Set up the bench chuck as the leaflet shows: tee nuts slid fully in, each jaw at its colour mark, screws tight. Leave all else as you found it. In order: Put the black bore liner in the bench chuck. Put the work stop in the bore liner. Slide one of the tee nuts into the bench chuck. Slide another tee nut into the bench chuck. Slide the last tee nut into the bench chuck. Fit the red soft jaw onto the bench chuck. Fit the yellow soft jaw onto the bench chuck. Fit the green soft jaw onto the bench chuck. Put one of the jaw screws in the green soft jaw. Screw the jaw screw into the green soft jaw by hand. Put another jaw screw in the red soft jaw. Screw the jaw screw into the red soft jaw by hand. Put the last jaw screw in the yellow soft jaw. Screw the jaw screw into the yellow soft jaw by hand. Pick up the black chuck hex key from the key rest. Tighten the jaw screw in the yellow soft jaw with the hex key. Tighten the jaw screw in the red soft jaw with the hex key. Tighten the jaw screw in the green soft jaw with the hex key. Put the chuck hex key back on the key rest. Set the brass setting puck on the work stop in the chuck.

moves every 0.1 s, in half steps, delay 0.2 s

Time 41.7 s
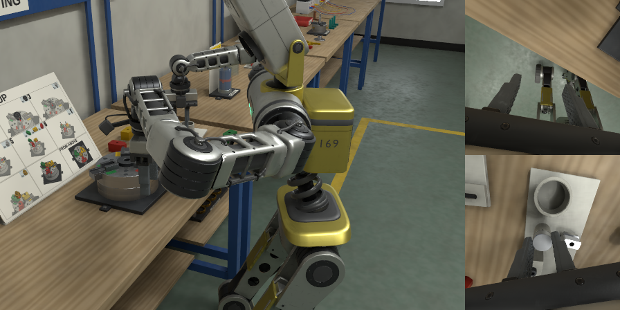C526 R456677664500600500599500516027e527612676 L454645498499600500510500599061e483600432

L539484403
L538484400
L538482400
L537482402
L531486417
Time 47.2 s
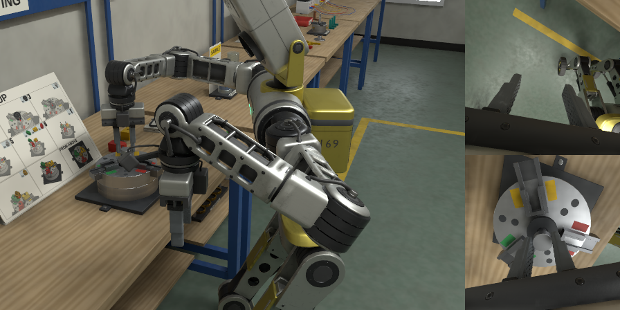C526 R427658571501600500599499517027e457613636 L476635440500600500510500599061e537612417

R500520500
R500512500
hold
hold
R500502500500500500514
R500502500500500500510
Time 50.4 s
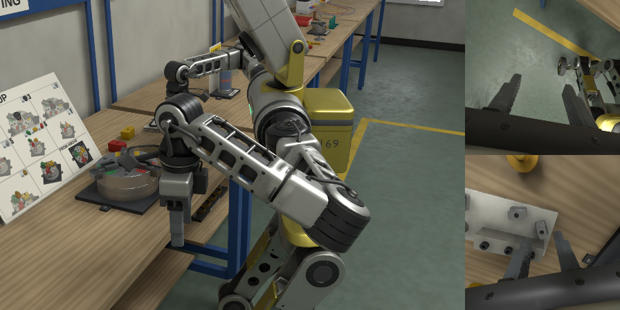C526 R457672625499600499526500404034e511616675 L476635440500600500510500599061e537612417

R497532501501498498500
R499534502
R500532500
R500524500
R500514500
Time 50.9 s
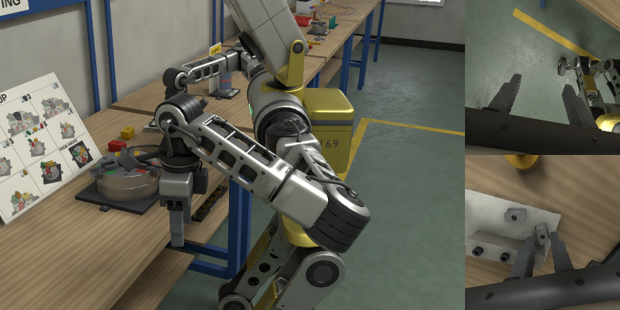C526 R457678626501600500527500404024e509617675 L476635440500600500510500599061e537612417

hold
R500500500
R500498500500500500476
hold
R500500500
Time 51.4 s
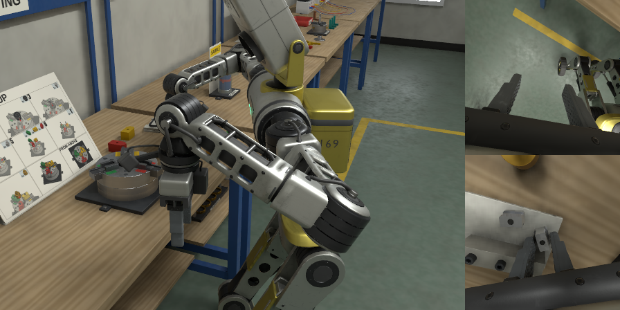C526 R457681626500600500527500404024e509618675 L476635440500600500510500599061e537612417

hold
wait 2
R500486500
R498468499
R498448496
R492436490500498500500
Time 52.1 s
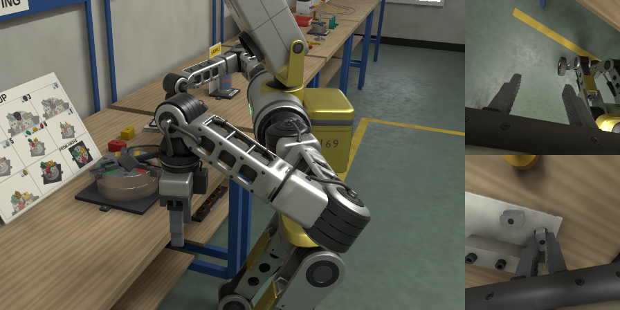C526 R457680626501600500527500404014e509618675 L476635440500600500510500599061e537612417

R480432472500496500500
R467438456500492500500e433490481
R455446438500490500500e414486471 Le502494501
R446454426500490500500e402488459 Le502500501
R443460421500488500500e399488446
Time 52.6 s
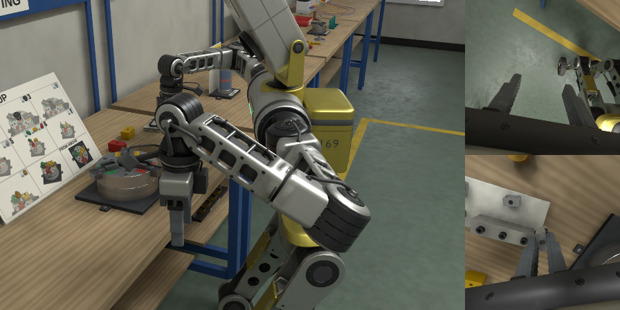C526 R453664620500600500530500405014e501616673 L476635440500600500510500599061e537611417

R441464419500488500500
R441472419500488500500
R439482418499488502500
R439492416499486502500
R439496416499486502500
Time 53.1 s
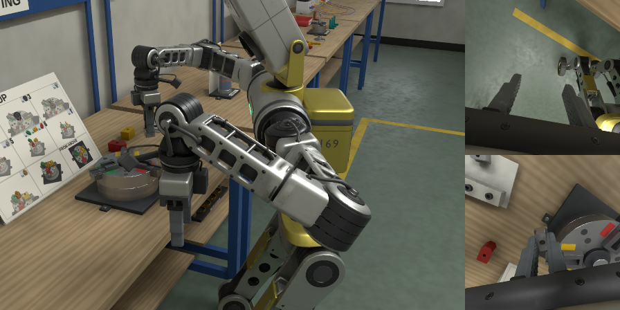C526 R437654599501600501540500408014e475613658 L476635440500600500510500599061e537611417

R439500416500488500500
R436500416499488502500
R436500416499486502500
R437500414499486502500
R439502416499488502500
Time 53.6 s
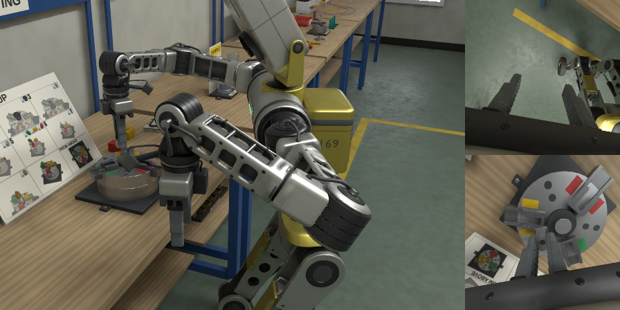C526 R421653577501600501551500414014e458611636 L476635440500600500510500599061e537611417

R440506421499488502500
R451518436499490502500
R464530454501492503500
R478536476
R491534492
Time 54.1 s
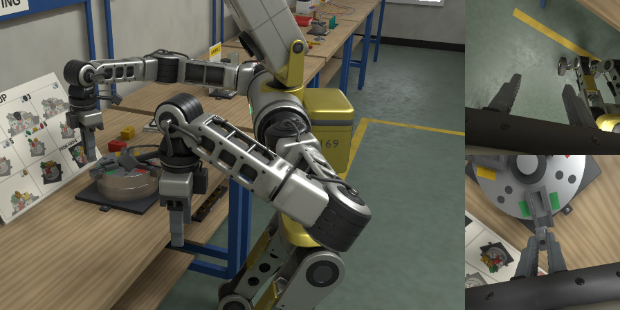C526 R405654555501600500560499420014e450610610 L476635440500600500510500599061e537611417

R497520501
R499506502
hold
hold
R503502499
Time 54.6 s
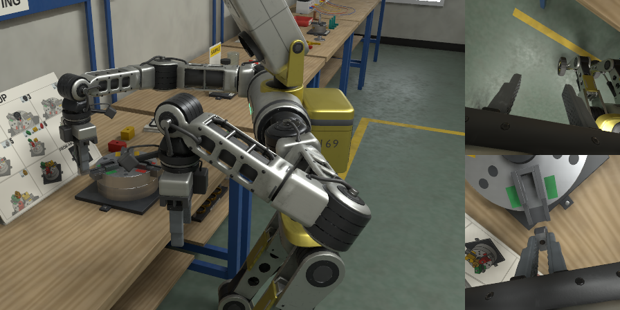C526 R402661552500600501562500421014e449613606 L476635440500600500510500599061e537611417

R506504502497500501500
R508504506
R511502509
R517502514
R524502518
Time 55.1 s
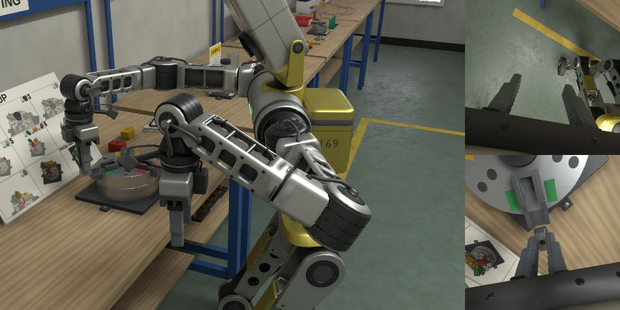C526 R404661553500600499562500421014e449614608 L476635440500600500510500599061e537611417

R527502521
R527502521
R527502521
R527500521
R529500522
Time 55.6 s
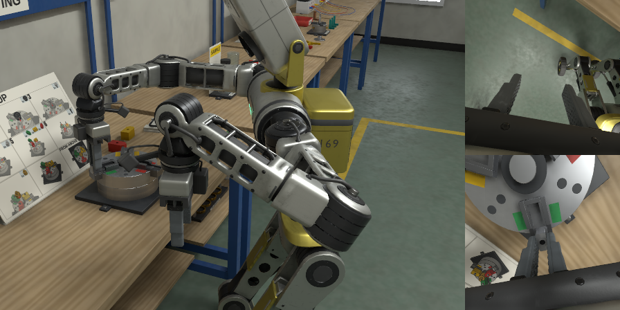C526 R410662558500600499562500421014e451614616 L476635440500600500510500599061e537611417

R529500522
R522500517
R515500510
R507500504
hold
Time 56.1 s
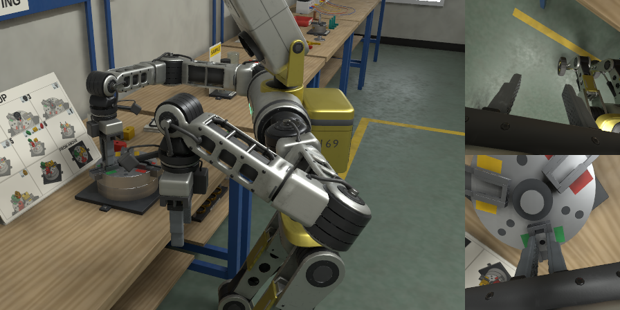C526 R417662563500600499562500421014e453615625 L476635440500600500510500599061e537611417

hold
R502500501501498498515
hold
hold
hold
hold
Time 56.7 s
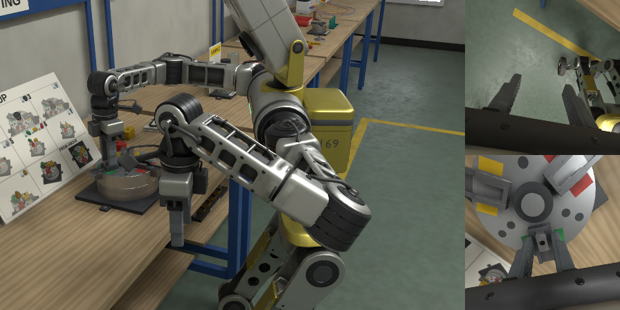C526 R417662563500600499562500422029e453615625 L476635440500600500510500599061e537611417

R500500500
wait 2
R502488504
R507476512500496500505
R517472528500490500500
R530478544500484500500
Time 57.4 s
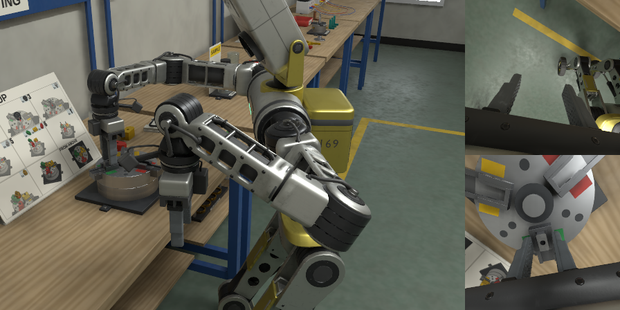C526 R417660564500600500563500422029e453615626 L476635440500600500510500599061e537611417

R543486565500478500500
R550494579500472500500
R554500584500470500500e553500586
R556502586501470498500e560502583
R556504586501470498500e566500578
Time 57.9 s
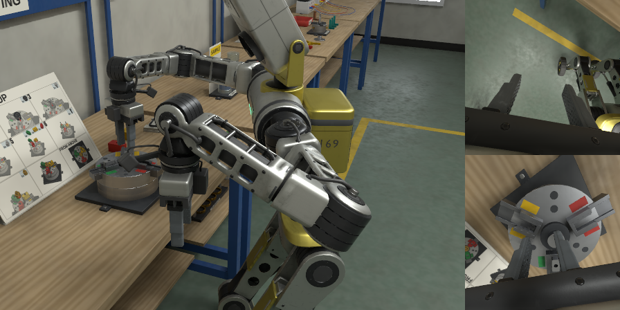C526 R428656580499600499577500436034e460613640 L476635440500600500510500599061e537611417

R554508584499470497500
R552514583499470497500
R552522583501470498500
R554526582500470500500
R554528582500470500500
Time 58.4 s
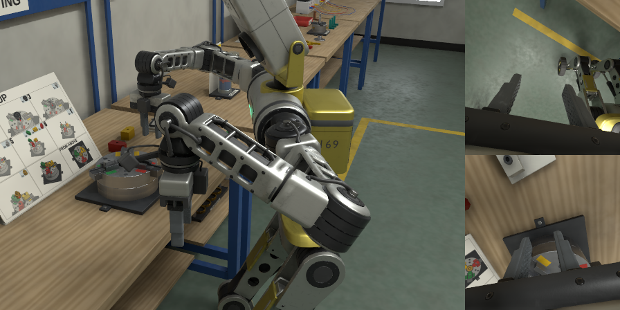C526 R442659602500600499591499459034e479614661 L476635440500600500510500599061e537611417

R552530583501472498500
R551530582501472498500
R551530578501472498500
R549528574500472500500
R539524560500478500500
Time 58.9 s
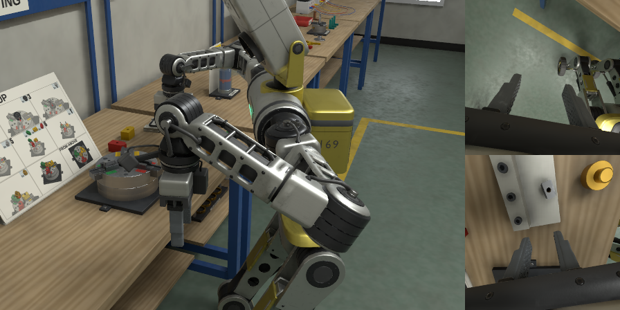C526 R457666624500600499599499486034e505616674 L476635440500600500510500599061e537611417

R528520545500484500500
R513512523
hold
R500500500
hold
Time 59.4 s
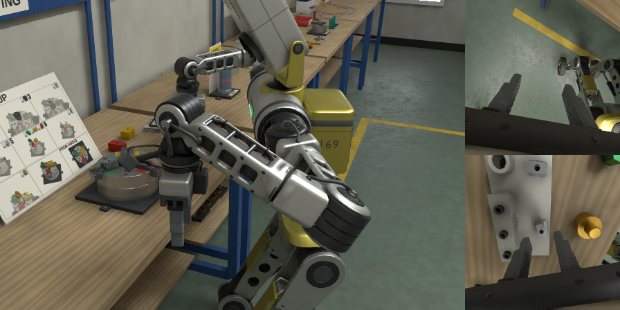C526 R464672636500600499600500500034e525614676 L476635440500600500510500599061e537611417

R500502500500500500490
R498512499502498501500
R498524499
R498532499
R498536499
R498532499
R501524498
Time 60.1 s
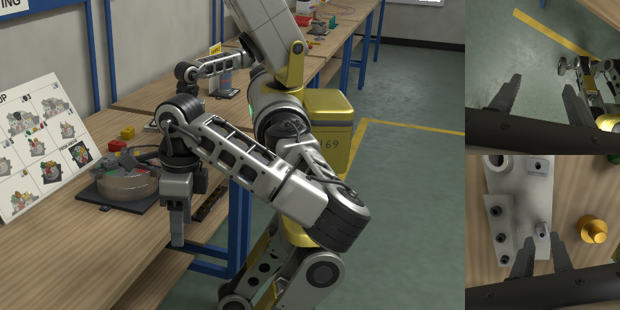C526 R464676636500600500600500501024e524614676 L476635440500600500510500599061e537611417

R500514500
hold
hold
R500500500500498500476
hold
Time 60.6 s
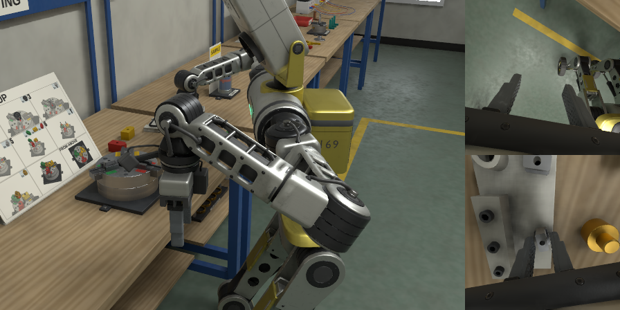C526 R464682636500600500600500501024e523615676 L476635440500600500510500599061e537611417

hold
hold
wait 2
R500486500
R500470500
R497452498
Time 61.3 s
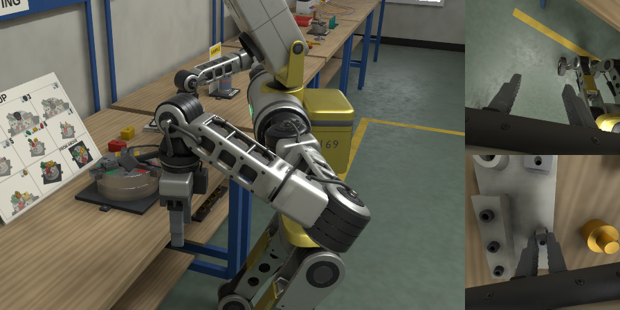C526 R464682636500600500600500502014e523615676 L476635440500600500510500599061e537611417

R491440492
R477440480501498498500
R460448466501496498500
R442460454500496500500
R430470443500494500500e395502480
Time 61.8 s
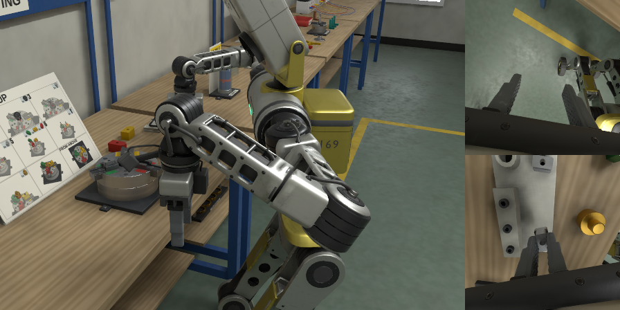C526 R462669634500600500600500503014e520615676 L476635440500600500510500599061e537611417

R426474438500494500500e395498470 Le500500500
R424474437500494500500e396496464
R426474438500492500500e404498457
R426476438499492502500e414496449
R428478439501494503500e420492447
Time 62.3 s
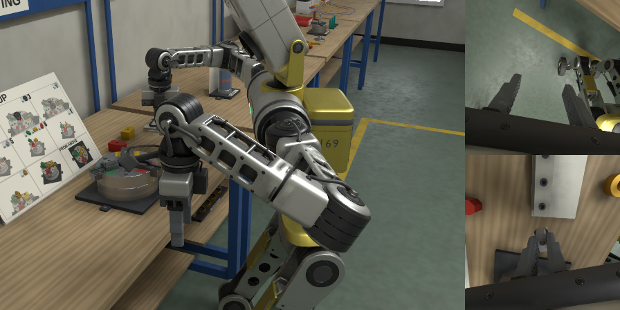C526 R444660619501600500600499508014e493615670 L476635440500600500510500599061e537612417

R432484443501494503500
R445500453
R461518469500496500500
R478528486
R493528496
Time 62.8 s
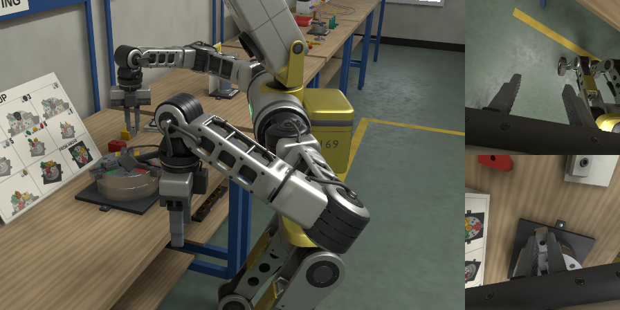C526 R425656604500600501599500513014e473614656 L476635440500600500510500599061e537612417

R498518499499500502500
hold
hold
hold
R501500498
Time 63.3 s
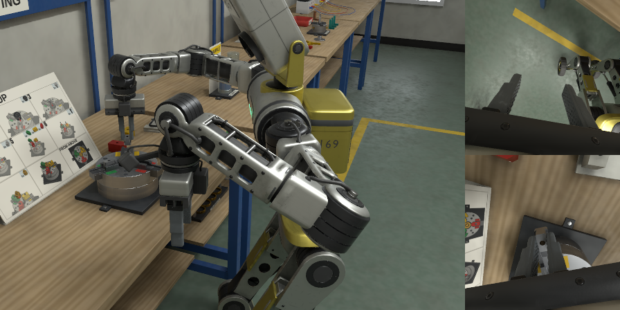C526 R422661602500600501599500515014e471616654 L476635440500600500510500599061e537612417

R502502497
R504502491
R503502485
R503502478
R505502472
R505502467498500499500
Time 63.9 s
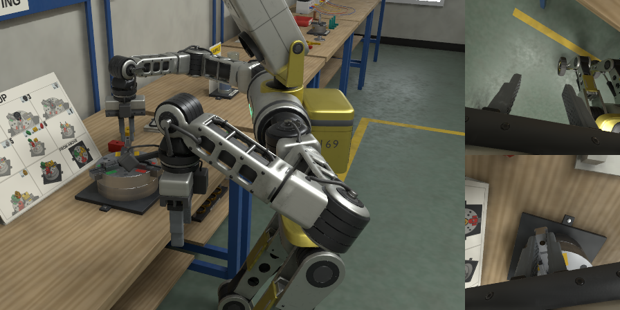C526 R423662600500600501599500515014e470617653 L476635440500600500510500599061e537612417

R505502467
R505500467
R506500466
R506500463
R506500463
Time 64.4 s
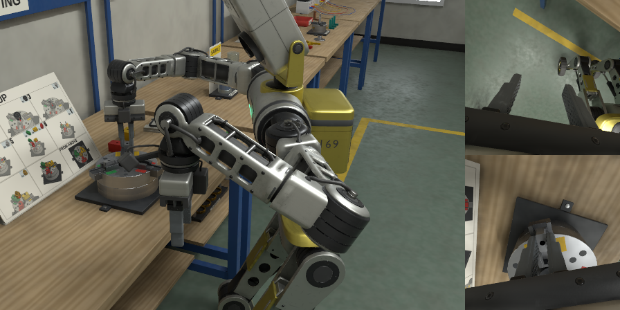C526 R424662591500600500599500515014e466617649 L476635440500600500510500599061e537612417

R505498472
R503500485
R502500494
hold
hold
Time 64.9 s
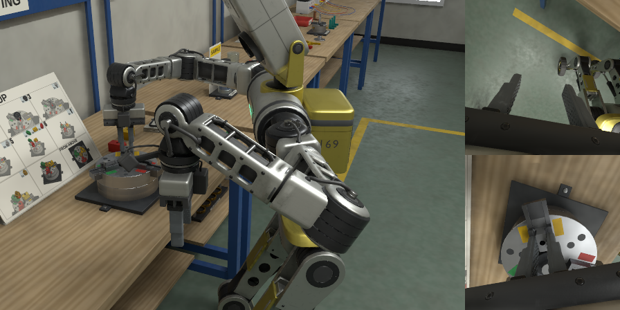C526 R425662584500600500599500515014e463617645 L476635440500600500510500599061e537612417

R501500498499500502515
hold
hold
hold
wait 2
R502488504
